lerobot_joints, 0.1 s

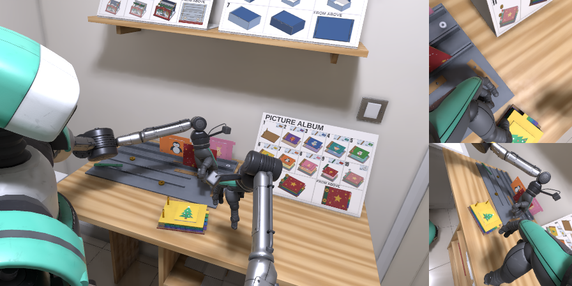R joints 75 27 -59 94 87 -79 -27, 481 19 168, -1 -2 -100, 6 100 -2, 86, tips 16 -4 124, 24 97 126, 6 97 125, -10 41 66, -21 39 60. L joints 54 43 -32 73 74 -94 57, 549 260 69, -39 -69 -61, -62 -30 73, 32, tips 16 -15 109, 15 -79 111, 6 -44 74, -10 -41 66, -21 -39 59. Torso joints 241. Base. Camera 147 -502 679, 42 78 -45, 89 -44 8
{"right_j1.pos": 74.9, "right_j2.pos": 27.0, "right_j3.pos": -58.9, "right_j4.pos": 94.2, "right_j5.pos": 87.3, "right_j6.pos": -78.7, "right_j7.pos": -27.1, "right_grip.pos": 89, "right_thumb_x.pos": 15.5, "right_thumb_y.pos": -3.6, "right_thumb_z.pos": 124.4, "right_index_x.pos": 23.7, "right_index_y.pos": 96.9, "right_index_z.pos": 125.5, "right_middle_x.pos": 6.1, "right_middle_y.pos": 97.5, "right_middle_z.pos": 125.3, "right_ring_x.pos": -9.7, "right_ring_y.pos": 40.7, "right_ring_z.pos": 65.8, "right_little_x.pos": -21.4, "right_little_y.pos": 38.9, "right_little_z.pos": 59.6, "left_j1.pos": 53.6, "left_j2.pos": 42.7, "left_j3.pos": -31.8, "left_j4.pos": 73.2, "left_j5.pos": 73.6, "left_j6.pos": -94.0, "left_j7.pos": 57.0, "left_grip.pos": 33, "left_thumb_x.pos": 15.9, "left_thumb_y.pos": -14.8, "left_thumb_z.pos": 109.4, "left_index_x.pos": 15.4, "left_index_y.pos": -79.3, "left_index_z.pos": 111.2, "left_middle_x.pos": 6.1, "left_middle_y.pos": -43.5, "left_middle_z.pos": 74.3, "left_ring_x.pos": -9.7, "left_ring_y.pos": -40.5, "left_ring_z.pos": 65.5, "left_little_x.pos": -21.0, "left_little_y.pos": -38.9, "left_little_z.pos": 59.5, "t1.pos": 240.6, "forward.pos": 0.0, "left.pos": 0.0, "turn_left.pos": 0.0}

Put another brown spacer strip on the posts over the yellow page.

{"right_j1.pos": 74.9, "right_j2.pos": 27.0, "right_j3.pos": -58.9, "right_j4.pos": 94.2, "right_j5.pos": 87.3, "right_j6.pos": -78.7, "right_j7.pos": -27.1, "right_grip.pos": 89, "right_thumb_x.pos": 15.5, "right_thumb_y.pos": -3.5, "right_thumb_z.pos": 124.4, "right_index_x.pos": 23.7, "right_index_y.pos": 97.1, "right_index_z.pos": 125.5, "right_middle_x.pos": 6.0, "right_middle_y.pos": 97.6, "right_middle_z.pos": 125.3, "right_ring_x.pos": -9.8, "right_ring_y.pos": 40.8, "right_ring_z.pos": 65.9, "right_little_x.pos": -20.9, "right_little_y.pos": 39.2, "right_little_z.pos": 59.7, "left_j1.pos": 54.4, "left_j2.pos": 42.8, "left_j3.pos": -33.5, "left_j4.pos": 73.2, "left_j5.pos": 70.5, "left_j6.pos": -89.3, "left_j7.pos": 41.8, "left_grip.pos": 21, "left_thumb_x.pos": 16.7, "left_thumb_y.pos": -22.3, "left_thumb_z.pos": 106.2, "left_index_x.pos": 16.6, "left_index_y.pos": -73.9, "left_index_z.pos": 107.6, "left_middle_x.pos": 6.1, "left_middle_y.pos": -43.9, "left_middle_z.pos": 74.2, "left_ring_x.pos": -9.7, "left_ring_y.pos": -40.6, "left_ring_z.pos": 65.4, "left_little_x.pos": -20.9, "left_little_y.pos": -39.5, "left_little_z.pos": 58.6, "t1.pos": 240.6, "forward.pos": 0.0, "left.pos": -0.1, "turn_left.pos": 0.0}
